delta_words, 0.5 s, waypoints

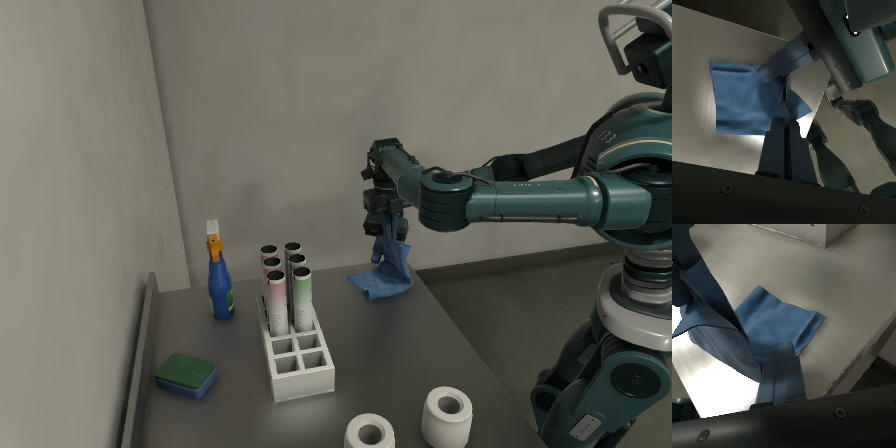R 105 632 1033, -32 53 -78, -93 0 37, 0. L 134 545 1004, 10 100 3, 95 -10 31, 3. Camera 668, 0 46 89, 100 0 0

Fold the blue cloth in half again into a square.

R left 7 down 10 near 17 tipaway 0 L right 0 close 1
